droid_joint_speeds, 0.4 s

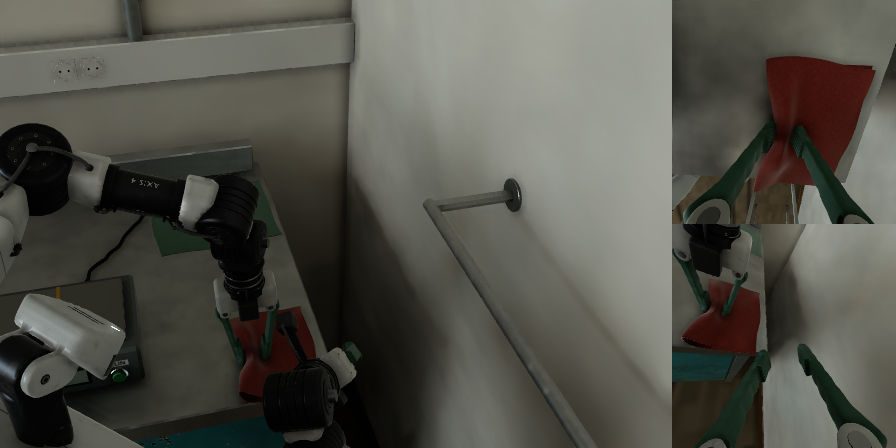R joints 82 20 -61 135 39 -106 -27, 594 -77 1002, 78 22 -58, 58 -58 57, 43. L joints 145 12 -115 85 -69 21 25, 633 114 896, 2 -3 -100, 66 -75 3, 25. Torso joints 328. Camera -129 -471 1878, 70 39 -59, 49 -87 2

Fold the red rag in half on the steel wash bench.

[0.00, 0.00, 0.00, 0.00, 0.00, 0.00, 0.00, 0.65, -0.01, -0.04, -0.01, -0.08, 0.00, 0.03, -0.03, 0.92, 0.000]
